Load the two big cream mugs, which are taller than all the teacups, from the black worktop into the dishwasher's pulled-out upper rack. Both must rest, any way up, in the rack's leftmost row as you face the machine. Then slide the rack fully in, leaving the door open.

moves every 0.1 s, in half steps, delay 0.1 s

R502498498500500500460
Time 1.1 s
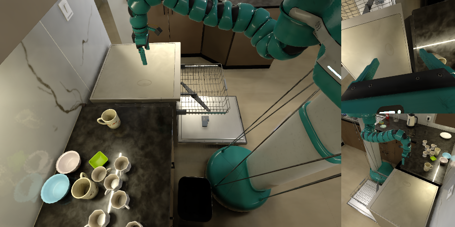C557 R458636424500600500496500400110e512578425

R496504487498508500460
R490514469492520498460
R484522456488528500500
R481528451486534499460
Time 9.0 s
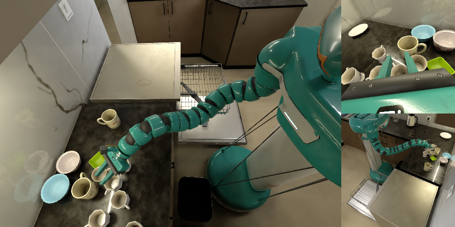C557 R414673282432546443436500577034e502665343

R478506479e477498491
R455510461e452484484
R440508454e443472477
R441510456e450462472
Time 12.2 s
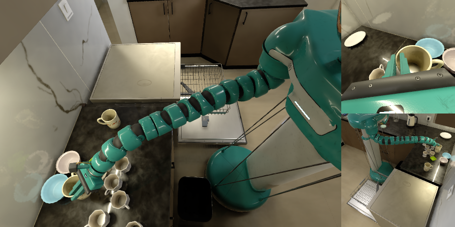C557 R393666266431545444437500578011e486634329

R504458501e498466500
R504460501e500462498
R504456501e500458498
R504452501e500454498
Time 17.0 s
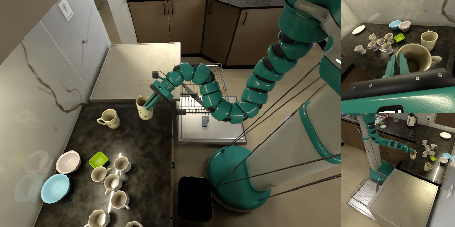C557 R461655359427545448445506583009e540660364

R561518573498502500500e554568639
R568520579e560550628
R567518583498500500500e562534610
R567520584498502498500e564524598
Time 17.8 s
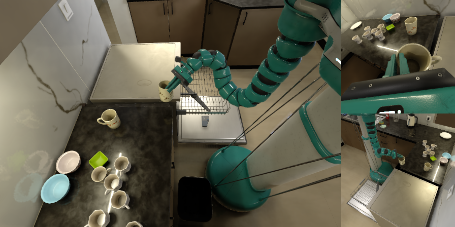C557 R488663394426545450447508585009e568674409

R569520587498502500500e601496589
R569520587e604486582
R567518586498504500500e604476573
R567518586e596472562
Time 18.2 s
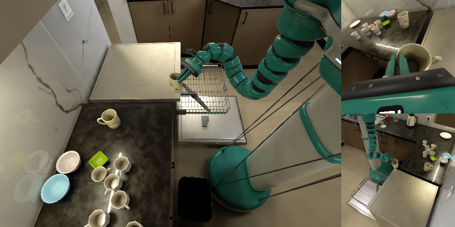C557 R502668413426544450449511585009e590672427

R567518586500504498500e584472549
R565522584500504498500e570480536
R562534579500506500500e555498519
R553558561500512500500
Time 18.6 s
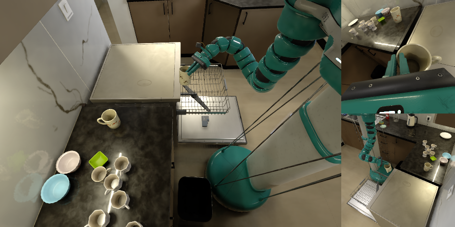C557 R516674432424544452452512587009e605669434

R542580537500516500500
R525598507500520498500
R513606488500522498500
R504608478502522498500
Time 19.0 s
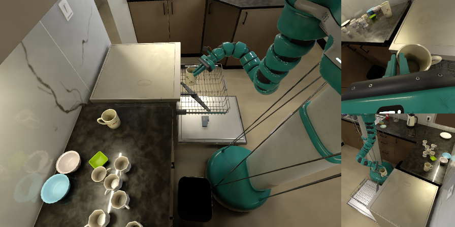C557 R522690437419544461463512592009e613677423

R503606474500522500500
R503602472500522500500
R501592474500520500500
R502572480500516498500
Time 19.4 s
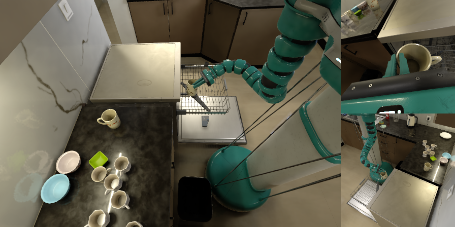C557 R523713432414544475478512597009e616686406

R501548486502510498500e507514473
R500524490e504506489
R502508492500502500500
hold
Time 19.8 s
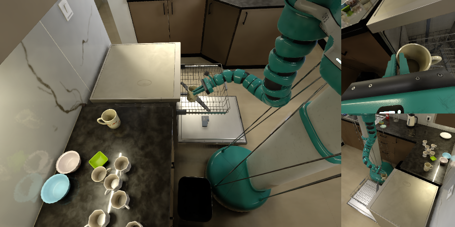C557 R523722430413545480484512598009e617688402

R498498498500500500500
R498496498
hold
R500504498500500498500
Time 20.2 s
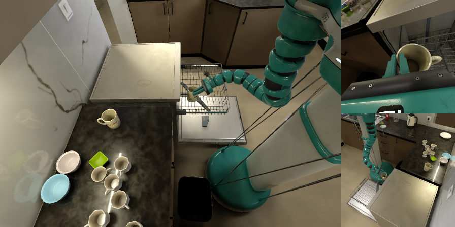C557 R523722430413545480484512598009e617688402

R493528496502498488500
R487556495504496480500
R489578496505496483500
R494588497504498491500
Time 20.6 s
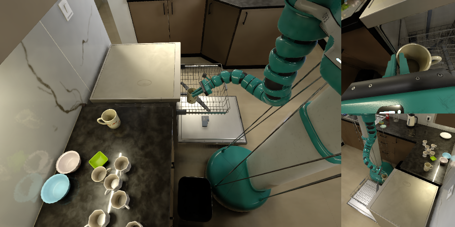C557 R520733430418554479483512598009e613690405

R499584496
R503576496
R503558496
R502542498
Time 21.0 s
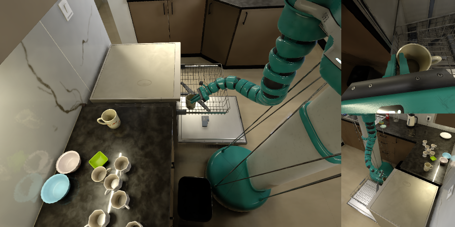C557 R520749429419555479483513598009e608696404

R502534498
R500528498500500498517
R500514498
hold
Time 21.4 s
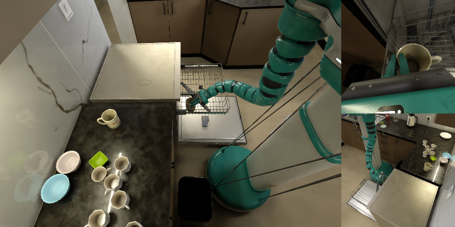C557 R520755429419555479483513598009e606698404

hold
hold
hold
hold
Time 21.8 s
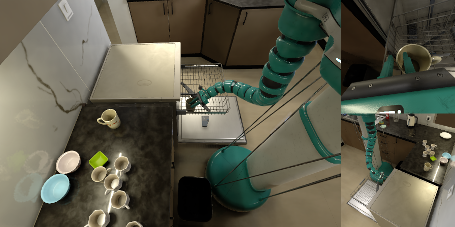C557 R520755429420556479483513598026e606698404

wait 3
R500500500
hold
R500498500
hold
hold
R500494500
R504464503
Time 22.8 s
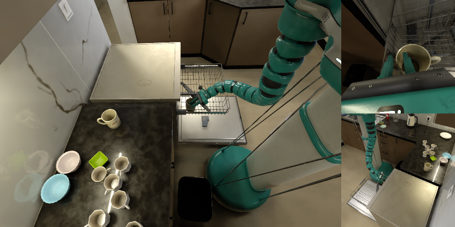C557 R520755429420556479483513598026e606698404

R506430503502500500508
R501408496502494498500e528462516
R494400487500490498500e521456527
R488394477500484498500
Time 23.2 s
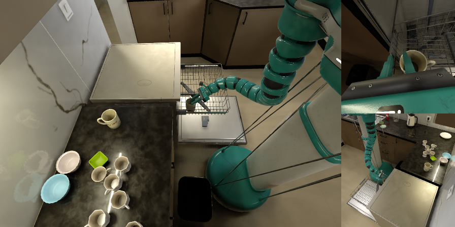C557 R521740429421557478481512598034e612690407

R483390470500480498500
R478390465501478496500
R474394464501476496500
R467398463501476496500
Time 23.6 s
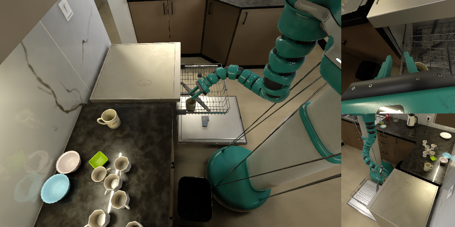C557 R517718423426560469469511594034e610680414

R457400461503478496500e449460551
R443410456503480494500e435460552
R432418454503482494500
R419432454503484496500
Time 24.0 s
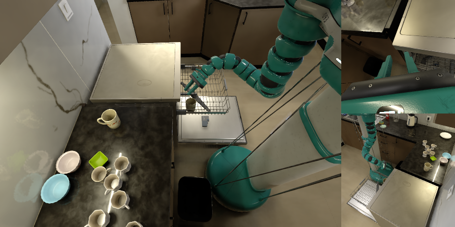C557 R505696414435564459455510589034e596672424

R413442454503486496500
R410450452505490497500
R408456451507496497500e396466512
R406462451507498497500e397464504
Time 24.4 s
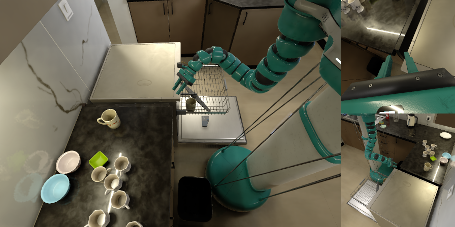C557 R488687405440567456449510585034e573666429

R406466451507500497500
R404468449509502498500
R406470447509504498500
R406472447509504498500
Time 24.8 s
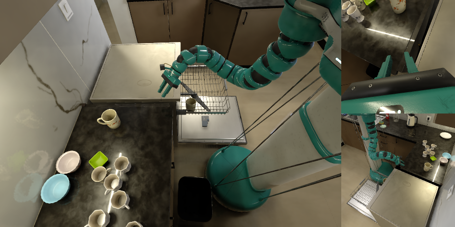C557 R464680393443571460449507586034e550659425

R406474447507506497500
R407476445507506497500e404466451
R407476443508506500500e407462445
R407480443509508498500
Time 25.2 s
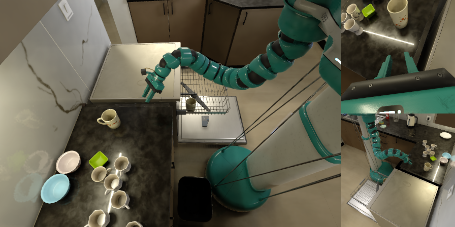C557 R444675381444575464451505587034e528652414

R408478441509508498500
R410480442509508496500
R410482442509510496500
R414484440509512496500
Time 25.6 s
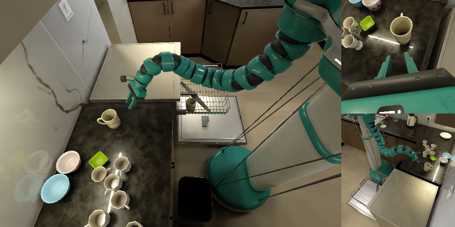C557 R426672370445578470455503589034e509643396

R421486444509512496500
R439488457509510496500
R461492472
R480494488504504501500
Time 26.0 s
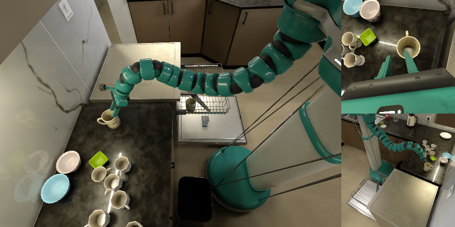C557 R410670359448582477461501592034e497634378

R496498499504502501500
hold
R502498500
R498502498
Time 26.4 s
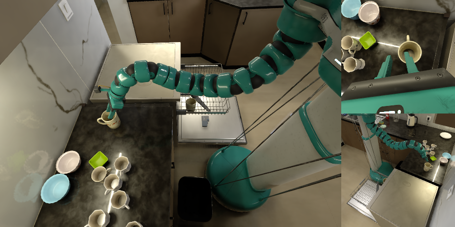C557 R409670358447582478462500592034e496633377

R491522494
R481540492
R480544490500502502500
R487540493
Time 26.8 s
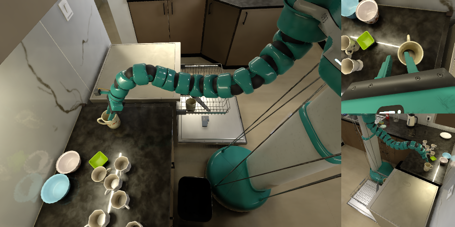C557 R406677357447582478462500592034e494635373

R493538496
R494536497
R497536495
R498530498
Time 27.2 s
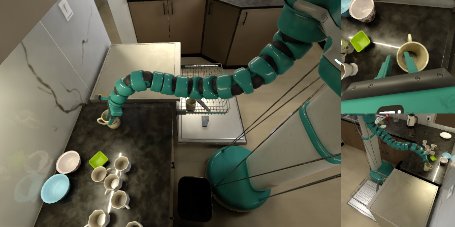C557 R404685356447582478462500593034e494638371

R500514500
R502504500
hold
R502498498500500500466
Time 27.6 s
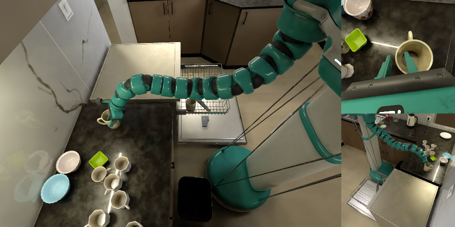C557 R404688356447582478462500593034e494639371

hold
hold
hold
hold
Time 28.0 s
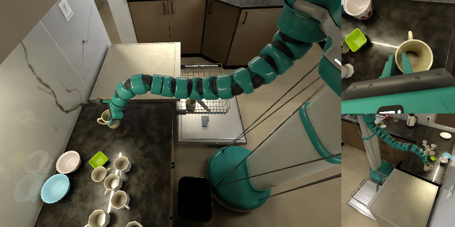C557 R403687357447582478462500593009e494639371

hold
R505486497
R507462497
R509448498
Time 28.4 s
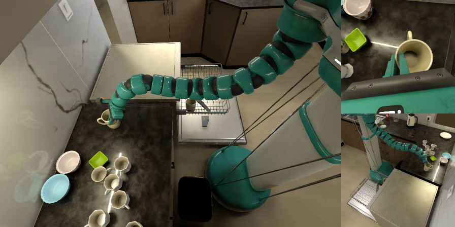C557 R404686356447582479462500593009e494638372

R506450499
R506466499
R502480498
hold
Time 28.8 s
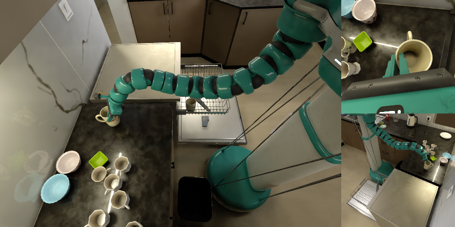C557 R405678357447582478462500593009e494635373

hold
R502494498502500502500
R518492510500496502500
R547490530498492502500
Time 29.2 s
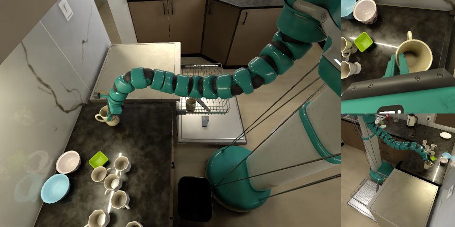C557 R406677357447582478462500592008e495636375

R574490551496488499500
R590492558496484497500
R592490559494484499500
R597492558494484497500
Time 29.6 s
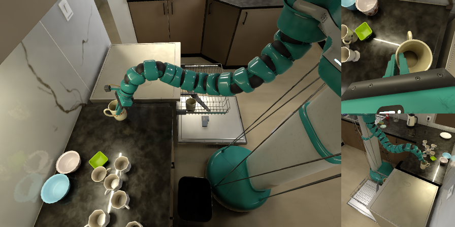C557 R424675369449581471453502588008e508644395

R597490558496486497500
R599490556496486497500
R597490556496486499500e571506585
R599494558496488497500e574506582
